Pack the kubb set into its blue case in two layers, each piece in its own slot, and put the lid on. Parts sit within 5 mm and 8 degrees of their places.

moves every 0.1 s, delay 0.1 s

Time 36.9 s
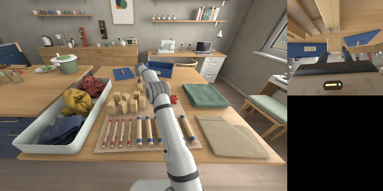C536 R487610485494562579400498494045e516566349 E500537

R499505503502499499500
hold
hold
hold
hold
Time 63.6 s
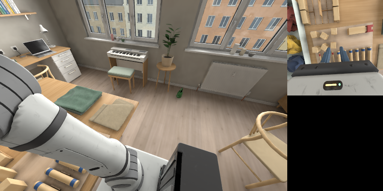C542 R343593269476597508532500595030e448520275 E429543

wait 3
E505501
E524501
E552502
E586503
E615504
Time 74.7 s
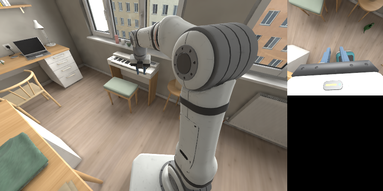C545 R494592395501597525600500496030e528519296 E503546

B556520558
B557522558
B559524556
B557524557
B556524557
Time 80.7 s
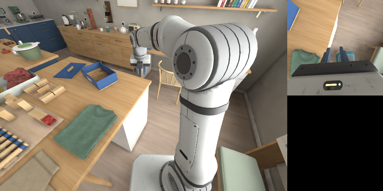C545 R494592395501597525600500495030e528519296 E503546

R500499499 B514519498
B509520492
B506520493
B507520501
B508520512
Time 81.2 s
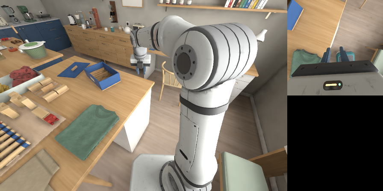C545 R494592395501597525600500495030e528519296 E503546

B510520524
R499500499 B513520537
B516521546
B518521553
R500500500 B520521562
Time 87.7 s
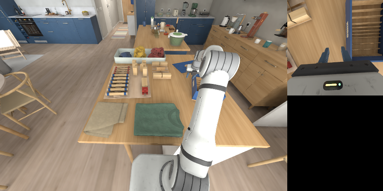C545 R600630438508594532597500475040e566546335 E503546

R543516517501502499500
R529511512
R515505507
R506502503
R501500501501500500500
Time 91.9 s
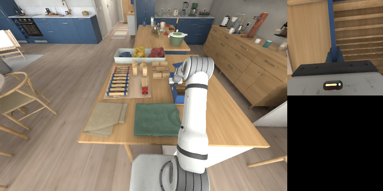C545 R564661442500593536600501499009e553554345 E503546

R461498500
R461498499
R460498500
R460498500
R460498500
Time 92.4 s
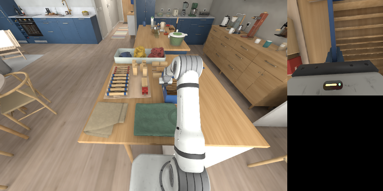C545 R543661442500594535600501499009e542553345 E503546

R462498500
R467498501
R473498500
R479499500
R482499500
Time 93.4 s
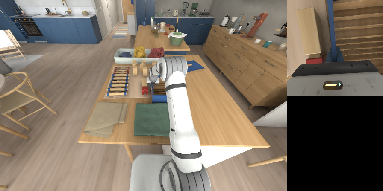C545 R517661442499594534600501500009e529554345 E503546

hold
R501500499500499499517
hold
hold
hold
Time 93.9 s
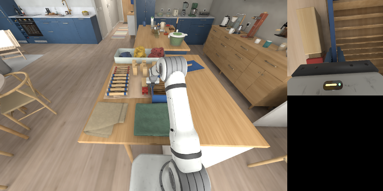C545 R517661442500594534600500500018e529554345 E503546

R500497500
R500484500
R500469500
R500457500
R498452499500499500526
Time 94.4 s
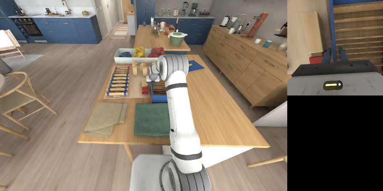C545 R517655442500594534600500501026e529551343 E503546

R484454496498490497500
R468459492495480494500
R455473490493473493500
R451485489493471493500
R451495488494470493500
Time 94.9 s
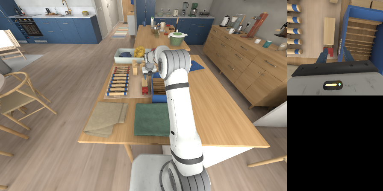C545 R505633439498596529596494526052e525545337 E503546

R451498487494469494500
R453502488493469494500
R455505489493470495500
R456509489494470495500
R457512488494469496500
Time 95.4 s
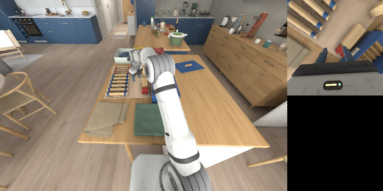C545 R480632431497599516566490575052e513550338 E503546

R456517488494469496500
R456523489494469497500
R458529490494471498500
R462532491495474498500
R473527493496481498500
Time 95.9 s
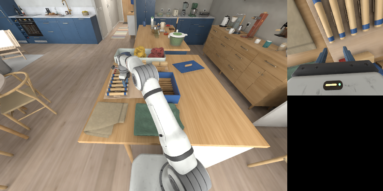C545 R456643425499600504514496599052e500564343 E503546

R484518495498489499500
R494509498
R497503499500499501500
hold
R500500500
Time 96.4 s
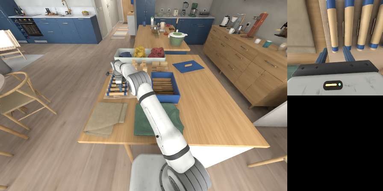C545 R448652423500600500494500600052e494572344 E503546

R501500500500500500500
hold
hold
R501512499
R502524498
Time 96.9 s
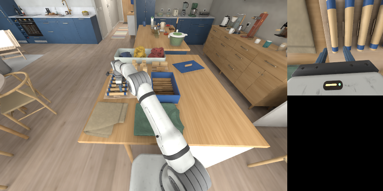C545 R448652423500600500494500600052e494572345 E503546

R503530499
R502526500
R501521499
R500517499500500500460
R500510500500500500460
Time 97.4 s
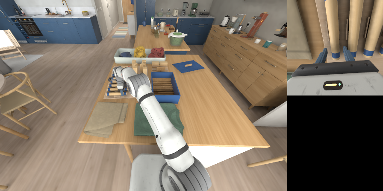C545 R449666422500600500494500600052e494577346 E503546

R500504500500500500460
R500500500500500500460
hold
hold
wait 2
R500482500499506500500
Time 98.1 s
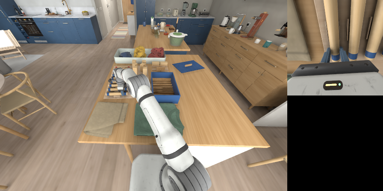C545 R449668422500600500494500600029e494578347 E503546

R501464499499513499500
R502453499498522499500
R505452498496529499500
R509456498496533498500
R514460496496533498500
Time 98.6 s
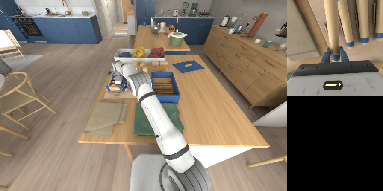C545 R450651422501600496524503597029e495573345 E503546

R518465495496533497500
R522469495496533497500
R526476494496533496500
R529479494496533496500
R530484493496533496500
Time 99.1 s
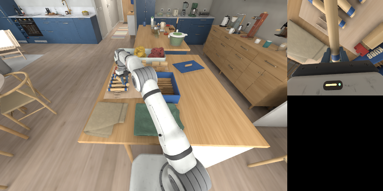C545 R461633419502599488576506564029e501565344 E503546

R531489493496533496500
R532492493496533495500
R533494493496533494500
R532497493496532494500
R532498493495532494500
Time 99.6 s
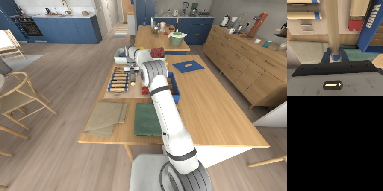C545 R477627416501598479600501507029e511557343 E503546

R533499493495533494500
R533499493495533493500
R533499492495532492500
R534500492495532492500
R535501493495532492500
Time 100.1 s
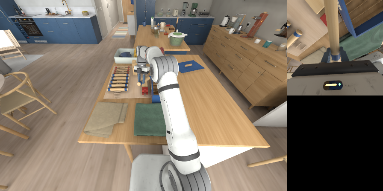C545 R495627413498596471585487449029e520552342 E503546

R537502492495531492500
R538504492494531491500
R539505492494531491500
R541509492494531490500
R542512491494529491500
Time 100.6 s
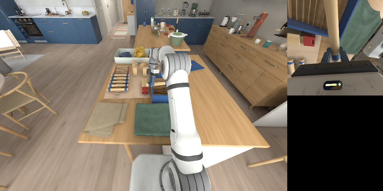C545 R515629409493593464539469413029e531549342 E503546

R534513493495522493500
R523512495497515495500
R511507497498508497500
R504503498499503498500
hold
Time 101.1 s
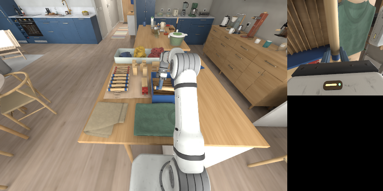C545 R530635406489591460502460409029e539550343 E503546

hold
R500499500
hold
hold
R499510499
R499523499500500501500
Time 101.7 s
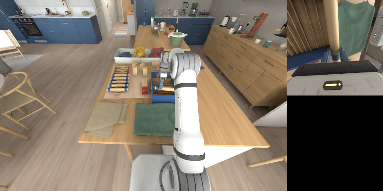C545 R531635406489591460501459409029e539550343 E503546

R499534499
R500538500
R499536500
R499533500
R500527499
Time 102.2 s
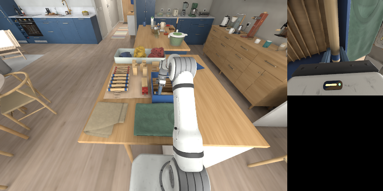C545 R530652406488591459502459409029e539556347 E503546

R500520499
R500515499
R500511500
R500506500
R500503500
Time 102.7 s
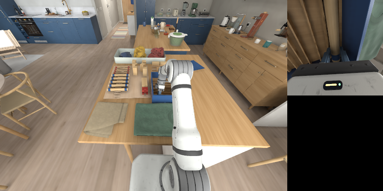C545 R530663406488591459502459409029e539561351 E503546

hold
hold
hold
R500499500500500500515
R500499500500500500506
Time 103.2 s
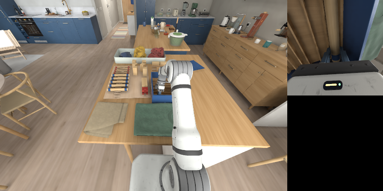C545 R530664406488591460502459409029e539561351 E503546

hold
hold
hold
hold
R500492500
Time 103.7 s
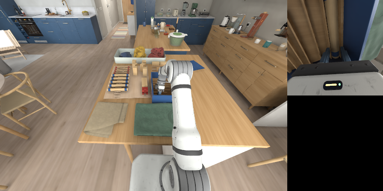C545 R530664406488591460502459409035e539561351 E503546

R500476500
R500460500500499500500
R500452500500498501500
R495454502502492504500
R486462507505482509500
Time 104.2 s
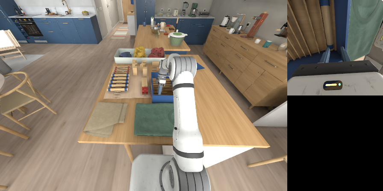C545 R530647406488591460505460408035e539555347 E503546

R477472511508474512517
R472482513509471513500
R472490513509470513500
R472494513508470513500
R473496513509471512500
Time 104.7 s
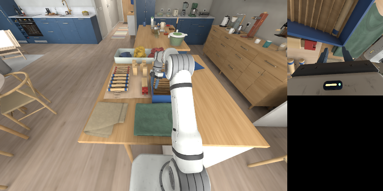C545 R517635412486593467556480419050e534551343 E503546

R473498512510471512500
R474498512510470512500
R475499512510470511500
R476500512510470510500
R476501511510470510500
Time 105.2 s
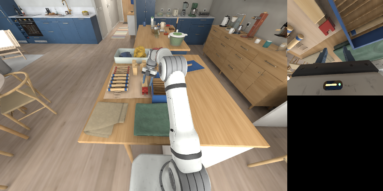C545 R503634418482595475592507461052e529553344 E503546

R476501511510470510500
R476502511511470509500
R476503511511470509500
R476503511511470509500
R476504511512470508500
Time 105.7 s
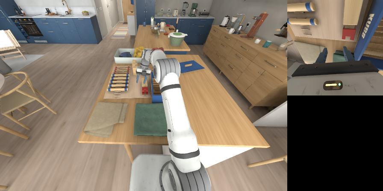C545 R490635424477596482595526518052e523557347 E503546

R476505511513470508500
R475507510512470508500
R476508511512470507500
R475509511513470506500
R474510511513470506500
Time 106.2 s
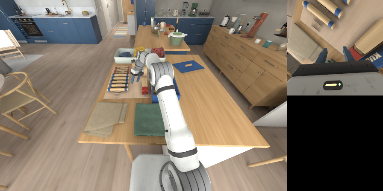C545 R476639430471595489564528571052e518562349 E503546

R474513511513470506500
R474516511514470506500
R474519510514471506500
R474520510514473505500
R478519509511478504500
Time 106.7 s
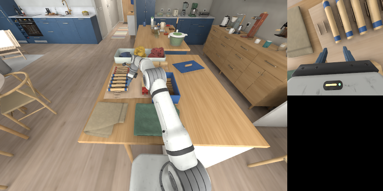C545 R462647435465594495514510599052e512571352 E503546

R485514506507486502500
R493508502504492501500
R497503501
R498501500501499501500
R499500500
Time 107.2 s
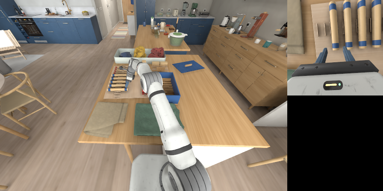C545 R456653438463593497494501600052e509578354 E503546

hold
hold
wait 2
R495511500
R491523500
R489528500
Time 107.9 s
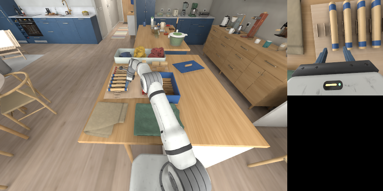C545 R455654438462593498494500600052e509579354 E503546

R490524500
R492519499
R493516499500500500460
R496509500500500500460
R498504500500500500460
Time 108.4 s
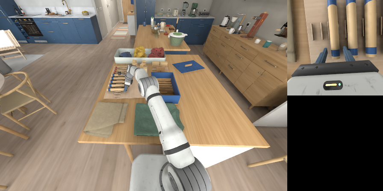C545 R451666437463593497494500600052e506587356 E503546

R499500500501501500460
R500500500500501500465
R500499499500500500500
hold
R500499500
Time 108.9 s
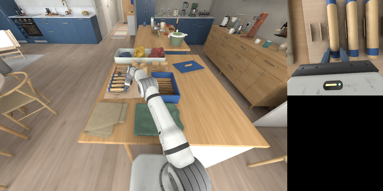C545 R450668437463593498495500600029e505588356 E503546

hold
hold
hold
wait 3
R500498499
hold
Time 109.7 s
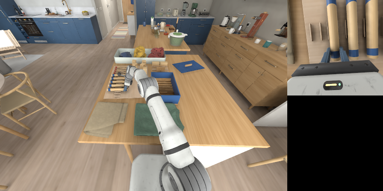C545 R450668437463593498494500600029e505588356 E503546

hold
R500500500
R500497500
R500481500
R501463500499500499500
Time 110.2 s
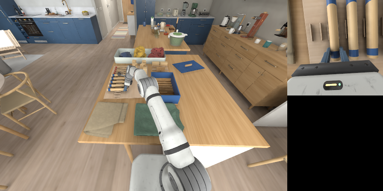C545 R450667437463593498494500600029e505587355 E503546

R502446500499501497500
R504438499498501495500
R511436497497501495500
R520439495497502495500
R534446492497502494500
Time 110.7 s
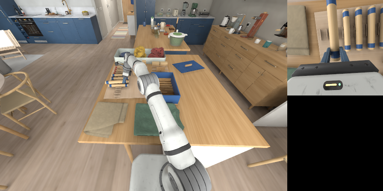C545 R452640437469595496496503600029e506580353 E503546

R546455489497501493500
R557470486496501493500
R563482485496502493500
R566492485496502493500
R567497484497501493500
